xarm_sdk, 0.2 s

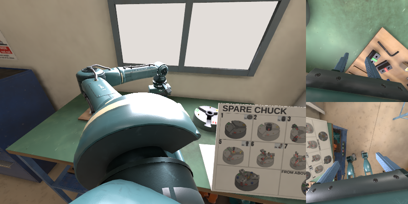R 475 -74 332, 0 0 -100, 0 -100 0, 110. L 182 639 87, 1 0 -100, -100 -1 -1, 50. Base. Head 80 34. Camera 45 87 489, 15 82 -56, 98 -18 0
right.set_servo_cartesian([474.8, -73.7, 332.4, -179.9, 0.0, 0.0])
right.set_gripper_position(850)
left.set_servo_cartesian([181.5, 639.4, 86.9, -179.5, 0.1, -89.5])
left.set_gripper_position(386)
base.move(0.0, 0.0, 0.0)
head.move(79.7, 33.8)

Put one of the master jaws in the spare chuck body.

right.set_servo_cartesian([474.8, -73.7, 332.5, -180.0, 0.0, 0.0])
left.set_servo_cartesian([126.2, 658.7, 84.9, -179.5, 0.0, -107.2])
head.move(79.6, 33.8)
